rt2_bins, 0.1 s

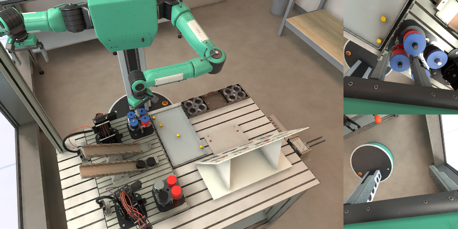R 295 -449 1169, -1 -1 -100, 0 -100 1, 110. L 509 0 937, 0 0 -100, 56 -83 0, 46. Base. Camera 1331 -14 1926, -61 12 -78, 21 98 -1

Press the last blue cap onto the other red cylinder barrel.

0 128 128 128 128 128 128 0 127 127 130 128 128 128 148 128 128 128
